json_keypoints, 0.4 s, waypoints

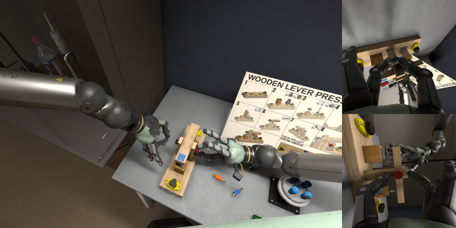R 382 -135 118, 17 99 2, -1 -2 100, 37, tips 0 -29 144, 23 95 135, 0 26 146, -23 93 137. L 442 -17 124, 12 -55 -83, 79 -45 42, 0, tips 0 9 144, 23 -90 138, 0 -6 146, -23 -90 138. Base. Camera 129 -8 665, 61 -5 -79, -9 -100 0
{"right": {"points": [362.1, -253.8, 115.4, 382.4, -134.9, 89.5, 381.7, -136.1, 146.8], "thumb": [0.0, -28.6, 144.2], "index": [23.0, 95.4, 134.8], "middle": [0.0, 26.5, 146.3], "ring": [-23.0, 92.8, 136.9]}, "left": {"points": [426.9, 49.6, 223.5, 449.6, -21.1, 128.7, 433.8, -12.1, 120.3], "thumb": [0.0, 8.9, 143.8], "index": [23.0, -90.4, 138.0], "middle": [0.0, -5.7, 146.1], "ring": [-23.0, -90.2, 138.3]}, "base": [0.0, 0.0, 0.000]}

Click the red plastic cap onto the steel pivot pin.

{"right": {"points": [355.7, -275.2, 132.0, 378.7, -155.9, 98.9, 374.0, -158.5, 175.7], "thumb": [0.0, -38.7, 144.5], "index": [23.0, 101.6, 129.5], "middle": [0.0, 37.4, 146.2], "ring": [-23.0, 102.3, 129.4]}, "left": {"points": [425.6, 32.6, 269.1, 469.5, -50.1, 185.5, 411.2, -17.0, 154.7], "thumb": [0.0, 38.0, 144.6], "index": [23.0, -102.2, 129.6], "middle": [0.0, -38.6, 146.9], "ring": [-23.0, -101.6, 130.0]}, "base": [0.0, 0.1, 0.000]}
